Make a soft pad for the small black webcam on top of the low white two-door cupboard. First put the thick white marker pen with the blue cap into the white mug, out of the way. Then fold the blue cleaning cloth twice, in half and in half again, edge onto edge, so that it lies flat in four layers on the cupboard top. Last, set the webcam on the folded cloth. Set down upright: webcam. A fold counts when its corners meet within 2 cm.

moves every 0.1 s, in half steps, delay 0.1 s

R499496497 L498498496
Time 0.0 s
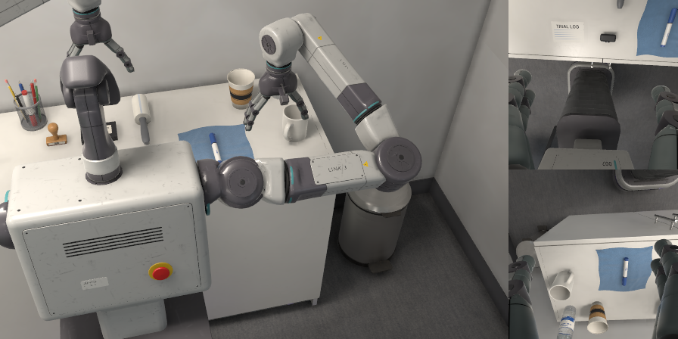C545 R514752542500600500403500476126t500425646i512574647m488574647e575734484 L405726554500600500597500524126t500575645i512426647m488426647e332683496

R498502499 L498504499e501516510
R498516499e500514504 L498518499e496548526
R497536501498500499500e499532506 L497538501498500499500e490578539
R497548501e499538502 L496550502e488588539
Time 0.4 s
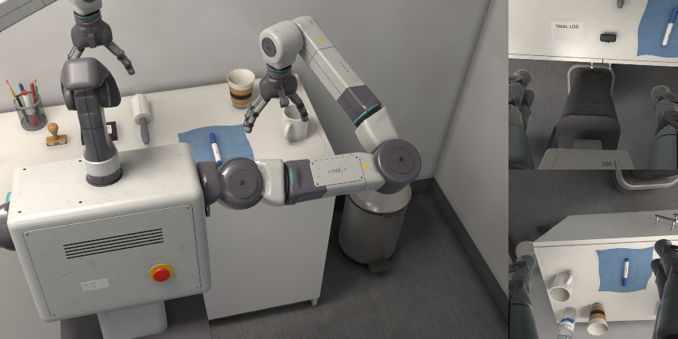C545 R514755542500600500403500476126t500425646i512574647m488574647e575735484 L405729554500600500597500524126t500575645i512426647m488426647e331687498

R497544501e501534498 L496546502e492576533
R498538496e500534500 L498538496e495566527
R499536495e499540502 L499536495e495566527
R499530495e498538503 L499532495e497562524
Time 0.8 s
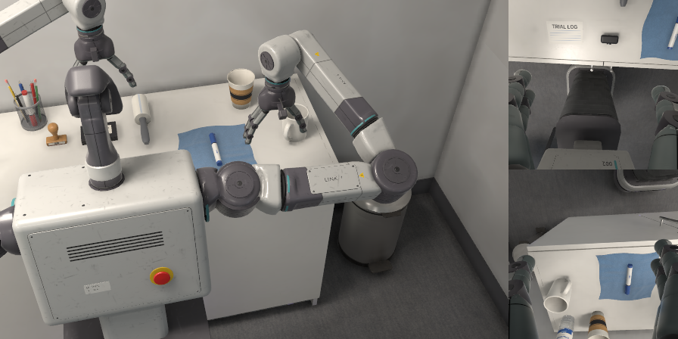C545 R514765542501600499403500476126t500425646i512574647m488574647e575743483 L404740555500600499597500524126t500575645i512426647m488426647e328704505

R499532497e498536503 L499534497e498564527
R499534497e498536503 L499532497e497564528
R499530497e499534502 L499528495e499560528
R499522495e497530501 L500520493e502554524
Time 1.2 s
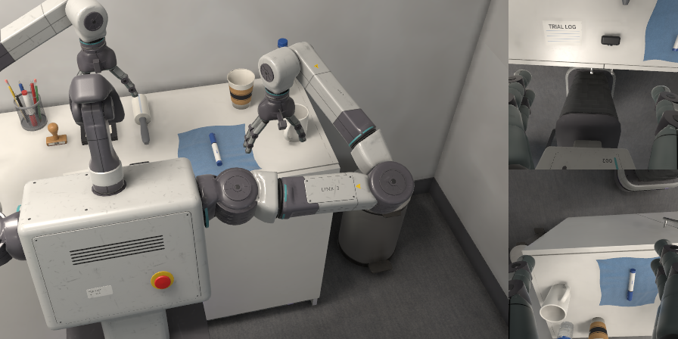C545 R514773542500600499403500476126t500425646i512574647m488574647e575752483 L405747555501600499597500524126t500575645i512426647m488426647e327717511

R500508493502500501500e498530508 L501508491502500501500e505546526
R500498493e498518508 L500498493e506530518
L499492495
hold
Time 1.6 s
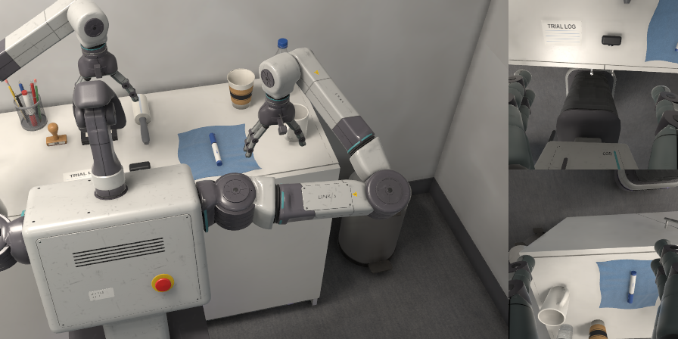C545 R514774542500600500403500476126t500425646i512574647m488574647e575758483 L405749555500600500597500524126t500575645i512426647m488426647e327726515

hold
R495502501
R482512515t500506500i500494500m500494500
R466524529t500512500i500489500m500489500e495500546
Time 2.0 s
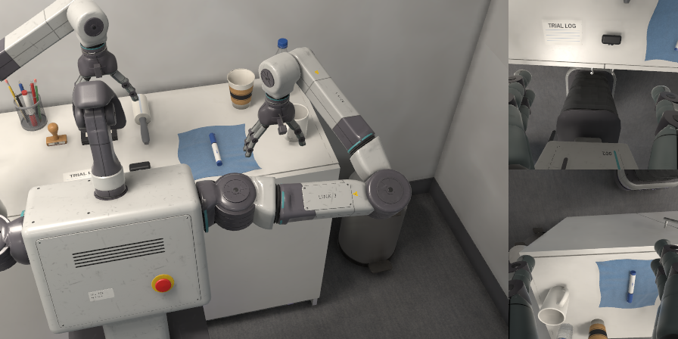C545 R514775542500600500403500476126t500425646i512573647m488573647e575757483 L405749554500600500597500524126t500575645i512426647m488426647e327726515

R453534539t500511500i500489500m500489500e490500562 Le503506502
R443540547t500509499i500490499m500490499e486492569
R437544553502500501500t500507500i500489500m500489500e483480570
R433550555t500506500i500489500m500489500e477476575
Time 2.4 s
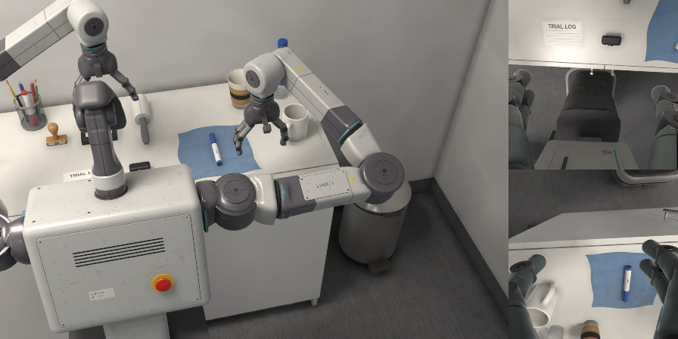C545 R503783551500600499403500476103t500439646i512559647m488559647e573756494 L405749555500600500597500524126t500575645i512426647m488426647e327727515

R432552557t500506500i500488500m500488500e474474578
R431552559501500503500t500506500i500489500m500489500
R431550559t500507500i500489500m500489500
R431552559t500508500i500488500m500488500e457456574 Le501504505
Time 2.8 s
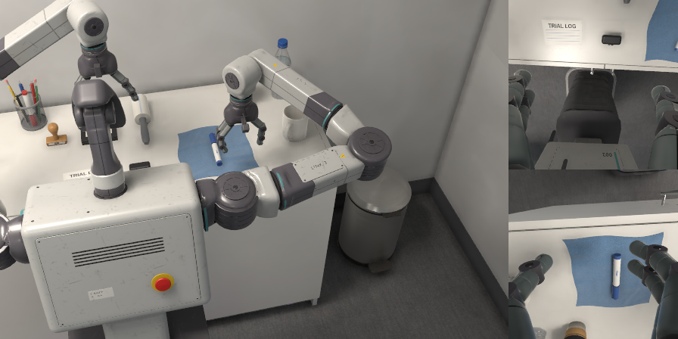C545 R489794564499600499403499476082t500446646i512545647m488545647e567751510 L405749554500600500597500524126t500575645i512426647m488426647e327725514

R437546553t500509500i500488500m500488500e457446567
R443540552t500509500i500488500m500488500e454446561
R452536544t500509500i500488500m500488500
R465524530t500509500i500495500m500495500
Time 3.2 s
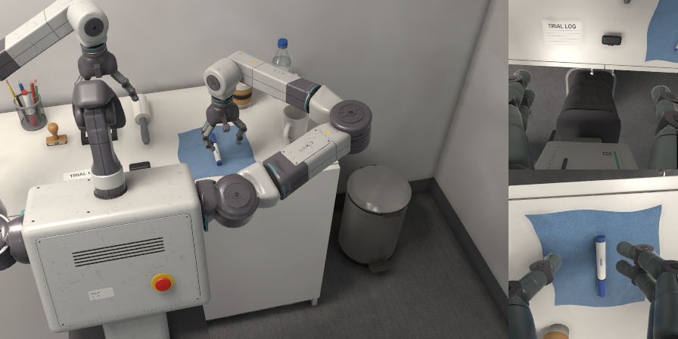C545 R477804576499600499403499476058t500457646i512531647m488531647e558743524 L405749555500600500597500524126t500575645i512426647m488426647e327726515

R480512514t500512500i500495500m500495500
Rt500512500
Rt500503499i500496499m500496499
R499498497t500513496i500488497m500488497
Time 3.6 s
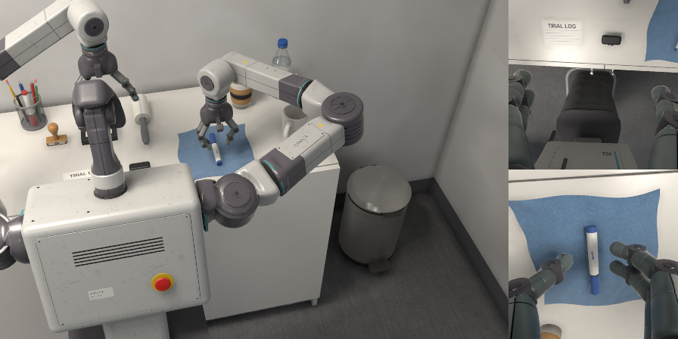C545 R473807579499600499403499476038t500470646i512525647m488525647e554741529 L405749554500600500597500524126t500575645i512426647m488426647e327726515

Rt500504500i500499500m500499500
Rt500509498i500495499m500495499
R499496497t500498501i500505501m500505501
R499494495t500498501
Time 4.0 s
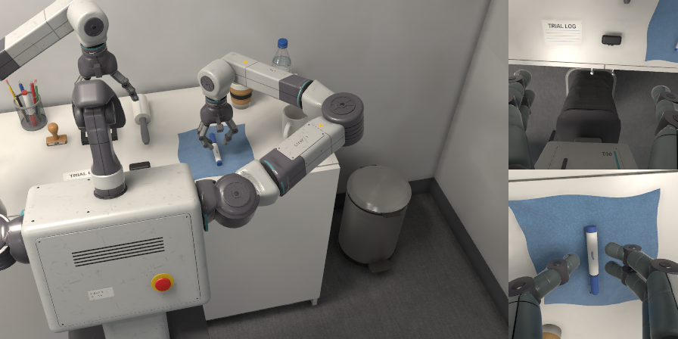C545 R473807579499600500403499476025t500478644i512520646m488520646e554741529 L405749554500600500597500524126t500575645i512426647m488426647e327726515

hold
hold
hold
R500518500
R499540502
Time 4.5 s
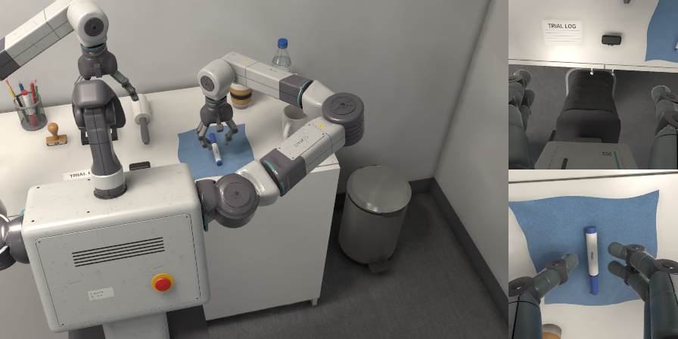C545 R473807578499600500403499476032t500474645i512524646m488524646e554741529 L405749554500600500597500524126t500575645i512426647m488426647e327726515

R499550502499500502500e491496511
R499548502e492500509
R499538502e491502511
R500530500e492498509
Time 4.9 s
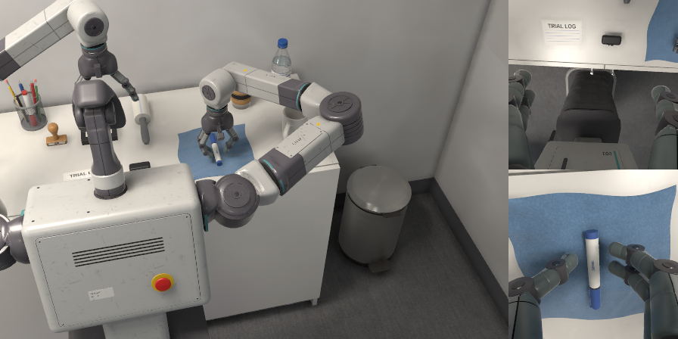C545 R473817579498600499403498476032t500474645i512524646m488524646e553742530 L405749554500600500597500524126t500575645i512426647m488426647e327726515

R498524499e489490510
R499520497e489494510
R499510497
R499504497
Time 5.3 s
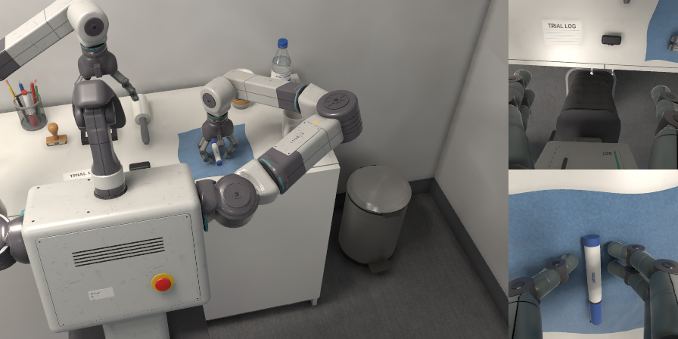C545 R473823579498600499403498476032t500475645i512524646m488524646e552741531 L405749554500600500597500524126t500575645i512426647m488426647e327726515

hold
hold
R499498497t500504500i500496500m500496500
R499494497
Ri500496500m500496500
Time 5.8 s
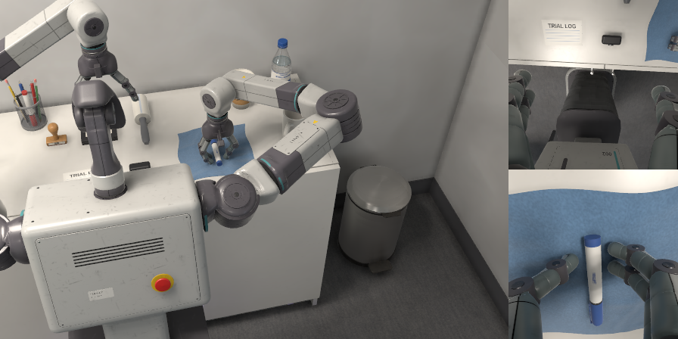C545 R474823579498600499403498476031t500475645i512523646m488523646e552740531 L405749554500600500597500524126t500575645i512426647m488426647e327726515

Rt500504500i500496500m500496500
Ri500496500m500496500
Rt500504500i500496500m500496500
Rt500504500i500496500m500496500
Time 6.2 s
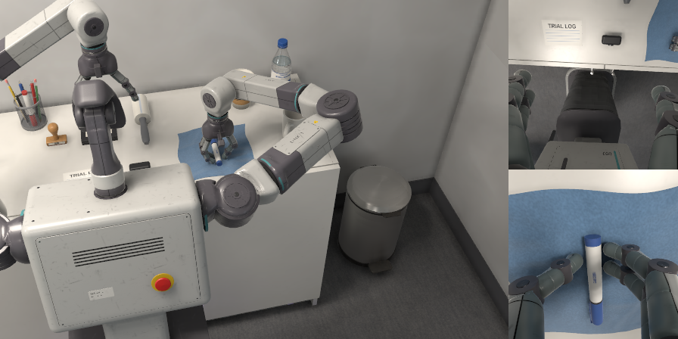C545 R474822579498600499403498476021t500480645i512518646m488518646e552741531 L405749554500600500597500524126t500575645i512426647m488426647e327726515

Ri500496500m500496500
Rt500504500i500496500m500496500
Rt500499500i500501500m500501500
Rt500506498i500495498m500495498
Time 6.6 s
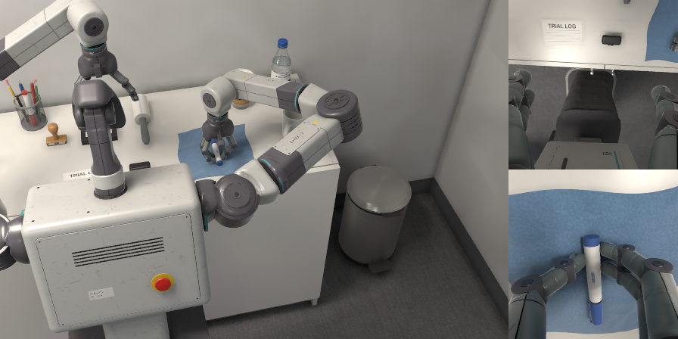C545 R474822579498600499403498476014t500483645i512515647m488515647e552741531 L405749554500600500597500524126t500575645i512426647m488426647e327726515

Rt500512495i500490496m500490496
R499496497t500517493i500487495m500487495
R499492497
R499476497501498498500
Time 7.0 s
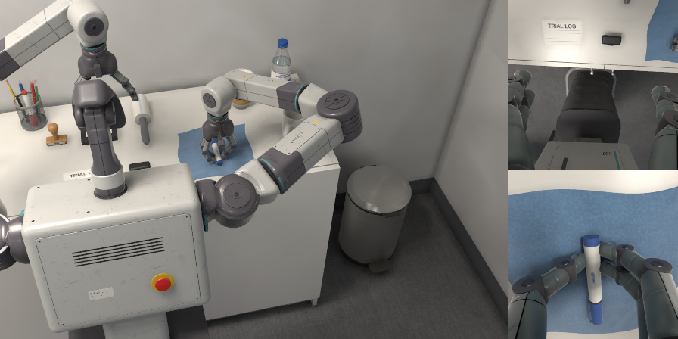C545 R474822579498600499403498476011t500485645i512513646m488514646e552741531 L405749554500600500597500524126t500575645i512426647m488426647e327726515

R497460498499496497500
R498438499499494495500
R502424501495492492500
R515416507492486486500
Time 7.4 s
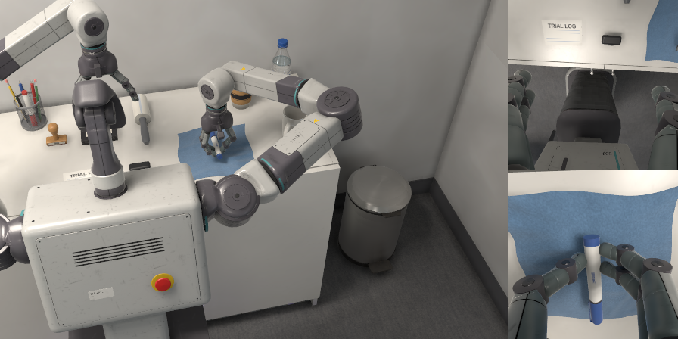C545 R474813580500600499404500473011t500485645i512513646m488514646e552738531 L405749554500600500597500524126t500575645i512426647m488426647e327726515

R529422513488478481500e476476516
R540436520487474478500
R543450522486474477500
R545452523487472476500
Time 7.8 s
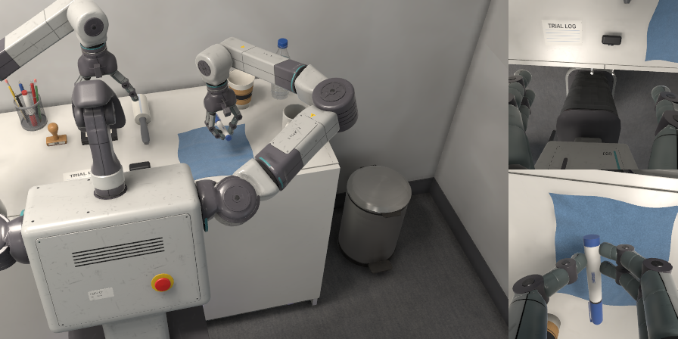C545 R481798583515599491410510457011t500485645i512513646m488514646e549733532 L405749554500600500597500524126t500575645i512426647m488426647e327726515

R543454522487474476500
R543454522487474476500
R545452523487472476500e462458512
R545454523489472477500e459446506
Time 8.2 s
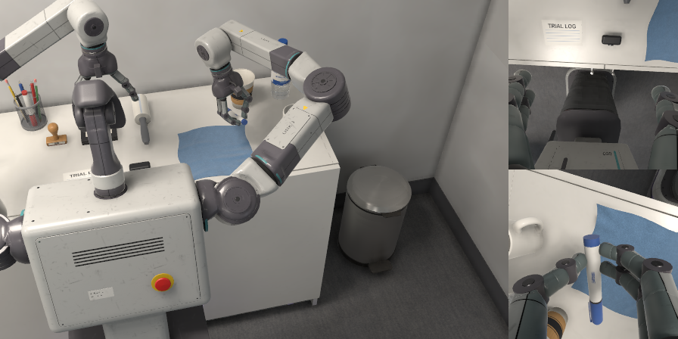C545 R492788589535592486425519437011t500485645i512513646m488514646e542725535 L405749554500600500597500524126t500575645i512426647m488426647e327726515

R546452521489472477500e461448502
R546454521487474476500e468468506
R546454521487474476500
R546456521489474477500
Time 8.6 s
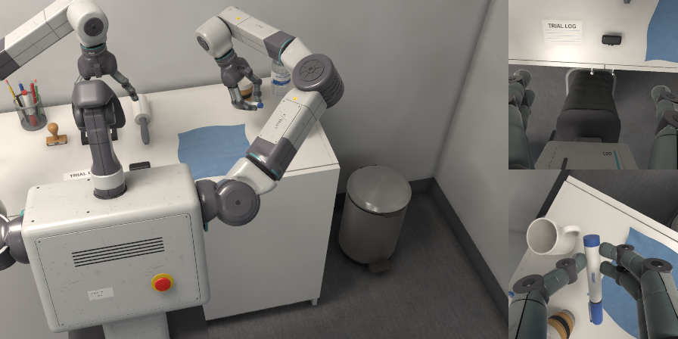C545 R501780593551585486440523423011t500485645i512513646m488514646e537717534 L405749554500600500597500524126t500575645i512426647m488426647e327726515

R544456520489472477500
R544456520487472476500
R542462519487474476500
R544472520487472476500
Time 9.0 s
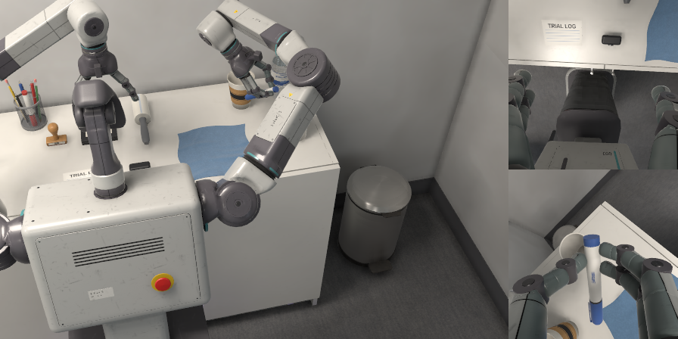C545 R512771598567574490461524411011t500485645i512513646m488514646e534713534 L405749554500600500597500524126t500575645i512426647m488426647e327726515

R542484519489472477500
R544494520489472477500
R543500517487472476500e495502504
R543502517487472476500
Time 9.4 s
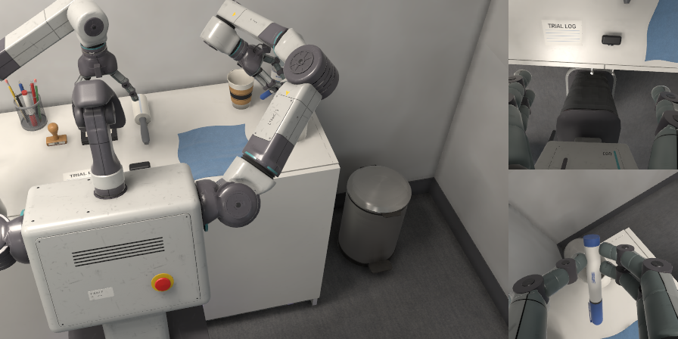C545 R522768603580560499483520403011t500485645i512513646m488514646e533710532 L405749554500600500597500524126t500575645i512426647m488426647e327726515

R542502519489474477500
R542500519489474477500
R542502516486472477500
R540502515487474478500
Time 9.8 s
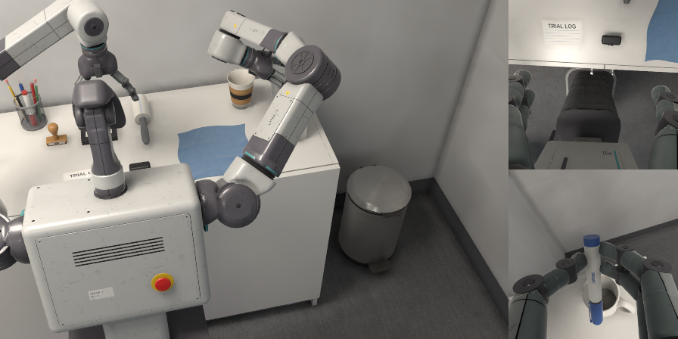C545 R531769608588547510505511401011t500485645i512513646m488514646e533710531 L405749554500600500597500524126t500575645i512426647m488426647e327726515

R537502513491478480500
R529500511493482484500
R523498509493484489500
R511496505495492492500
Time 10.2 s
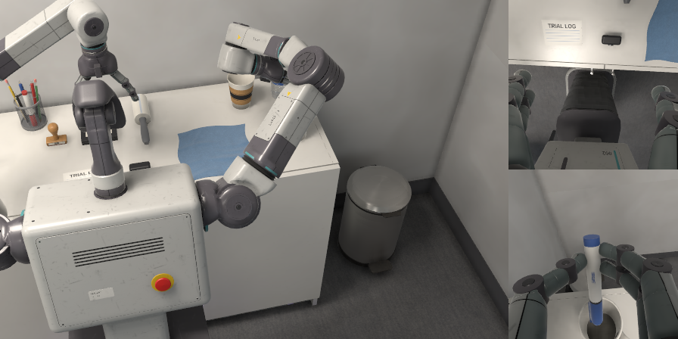C545 R539770612591536521521502402011t500485645i512513646m488514646e535709530 L405749554500600500597500524126t500575645i512426647m488426647e327726515

R501496498499498497500
hold
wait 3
R500494496
hold
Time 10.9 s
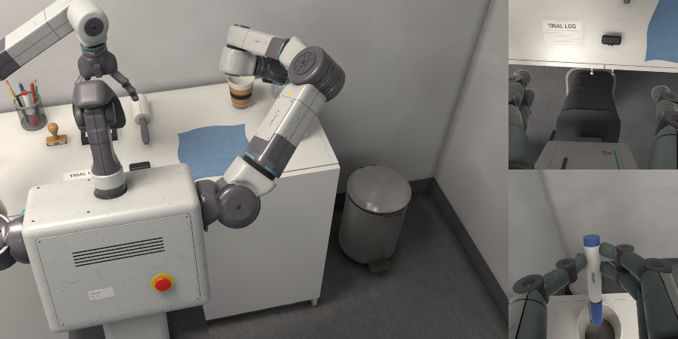C545 R540770612591534522524500403011t500485645i512513646m488514646e535708529 L405749554500600500597500524126t500575645i512426647m488426647e327726515

hold
hold
R501518494
R501542491e500522519
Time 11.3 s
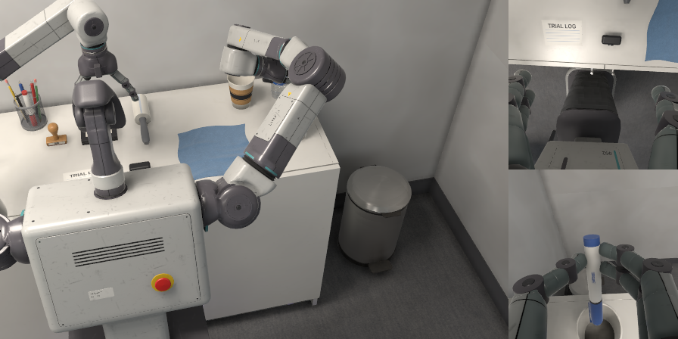C545 R540770612591534522524500403011t500485645i512513646m488514646e535708529 L405749554500600500597500524126t500575645i512426647m488426647e327726515

R497564489e497530528
R492570490e489532533
R488566493
R485560493
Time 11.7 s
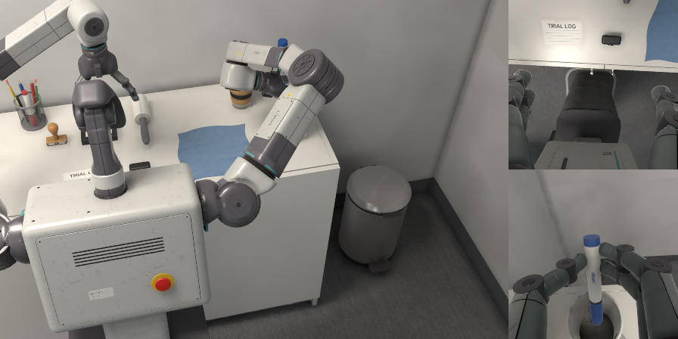C545 R539786610591534522523500403011t500485645i512513646m488514646e535715534 L405749554500600500597500524126t500575645i512426647m488426647e327726515

R486544496
R489534495
R490526494
R490522494
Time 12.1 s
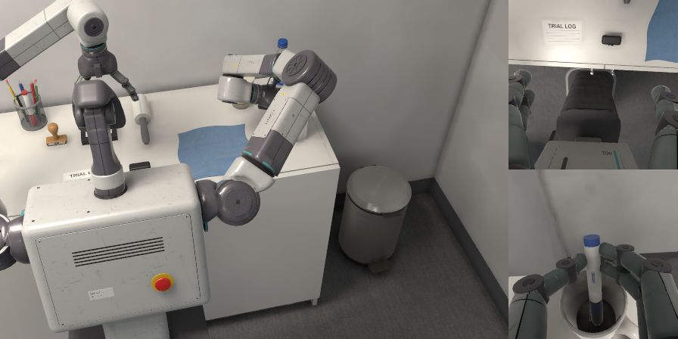C545 R537794610591534522523500403011t500485645i512513646m488514646e532717538 L405749554500600500597500524126t500575645i512426647m488426647e327726515

R493512496
hold
R499496497
hold
Rt500511496i500491497m500491497 L501500498500498500500t500497500i500503500m500503500
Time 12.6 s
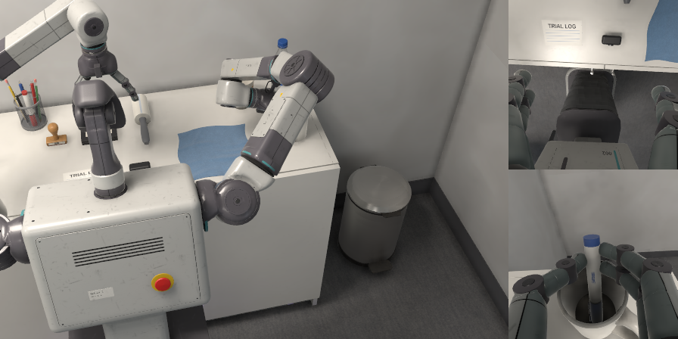C545 R536797610591534522524500403011t500485645i512513646m488514646e531719539 L405749554500600500597500524126t500575645i512426647m488426647e327726515

Rt500504499i500497499m500497499 L514516508500486500500t500492500i500509500m500509500e509492501
Rt500499500i500501500m500501500 L527532517500474500500t500488500i500512500m500512500e515476498
Rt500499500i500501500m500501500 L536538522500466500500t500489500i500511500m500511500e525476501
R498496496t500498500i500502500m500502500 L537542525500462500500t500492500i500511500m500511500e531490510
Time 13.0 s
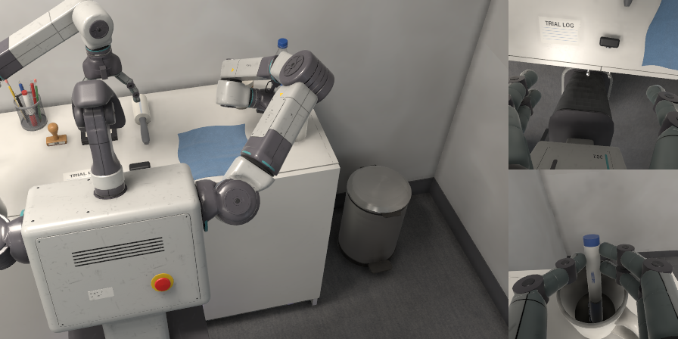C545 R536797610591534522524500403014t500484645i512515646m488515646e531719539 L409754557500600499593501536111t500565646i512437647m488437647e331722515

Ri500502500m500502500 L537542525500464500500t500494500i500511500m500511500
R493492496t500495500i500506500m500506500 L535542524501464498500t500495500i500511500m500511500
R484484495t500489500i500511500m500511500 L537544525503464499500t500494500i500511500m500511500
R475472492t500488500i500512500m500512500 L537542525502464501500t500493500i500511500m500511500
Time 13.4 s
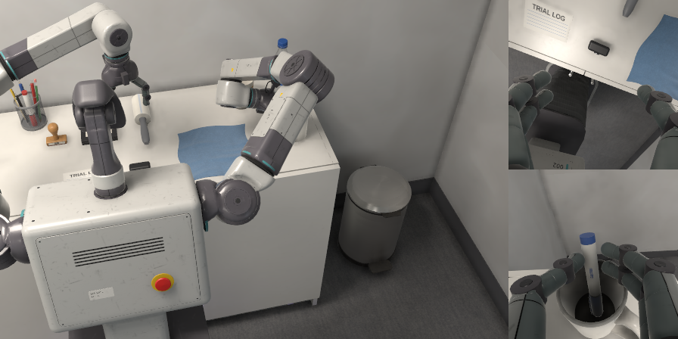C545 R535797610591534522524500403019t500481645i512517646m488517646e531718540 L416763562500600499582501558092t500558646i512448647m488448647e336723517

R463462487499500502500i500509500m500509500 L537542525500464500500t500492500i500511500m500511500
R453456485500500504500 L535542524501462498500t500491500i500512500m500512500
R453460485498500515500t500498500e502490492 L537544525501462498500t500491500i500512500m500512500
R460472485493500526500i500501500e520500486 L538542523500464500500t500491500i500505500m500505500
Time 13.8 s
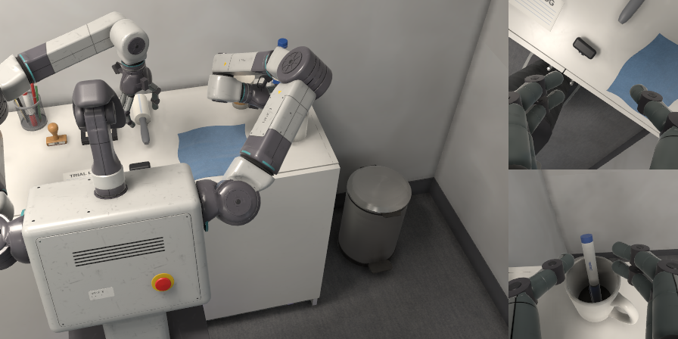C545 R528790608591536522524500403042t500470646i512529646m488529647e529715539 L424772568500600499563501578070t500549646i512461647m488461647e344726521

R471484487490500531500e529504483 L538542523500464500500t500492500i500505500m500505500
R475492487491500534500 L538542523500464500500t500490500
R477494488491500534500 L537542525502464501500t500497499i500504499m500504499
R477494488491500534500 L537542525502464501500t500486497i500512497m500512497
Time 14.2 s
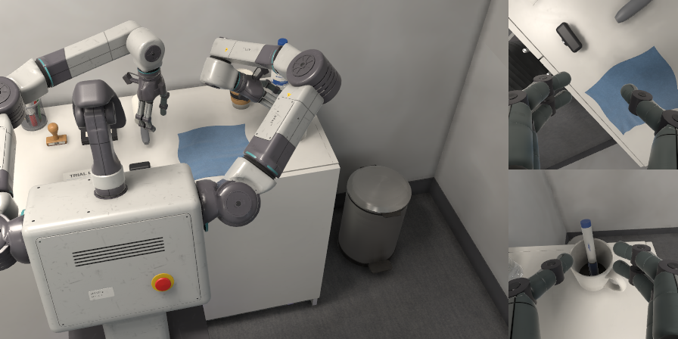C545 R520788605579558519524500403043t500469646i512530646m488530647e537715533 L433783575500600498537502593050t500537646i512469647m488469647e356731525

R477494488491502534500 L535542526501464498500t500496500i500501500m500501500
R477496488491502534500 L535542524501464498500t500491499i500504500m500504500
R475498487493500535500 L536544522500464500500t500502501i500495501m500495501
R472502488493500535500 L535546519502464501500
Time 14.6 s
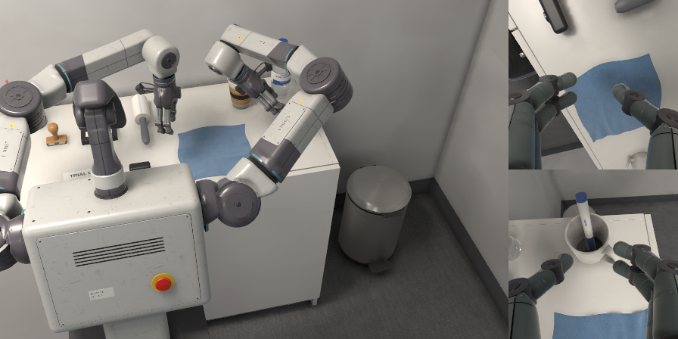C545 R515788603562577514524499403043t500469646i512530646m488530647e544718529 L441793580500600498511502599037t500528645i512474646m488474646e366736527

R467514485491500534500 L534550514502464501500t500503501
R461526483491500534500 L530550509501466498500
R452532482491500534500e515536507 L526546507501470498500
R450536481491500534500 L518538504500474500500
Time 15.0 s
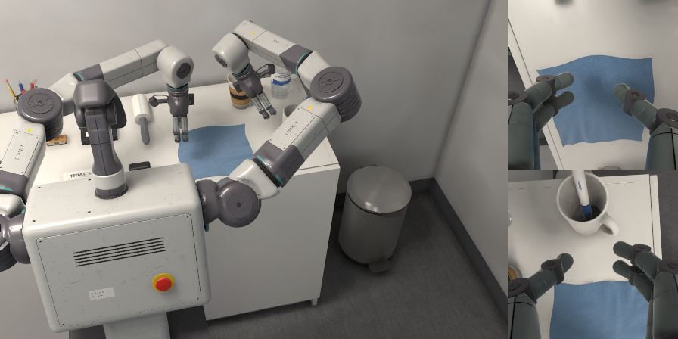C545 R507793600540591509524499403043t500469646i512530646m488530647e549724528 L449804584500600498485502599043t500531646i512471646m488471646e374743528

R451540480490500536500 L512520500500484500500
R451540480493500535500 L504504498
R455534482493502531500
R460530485492502528500
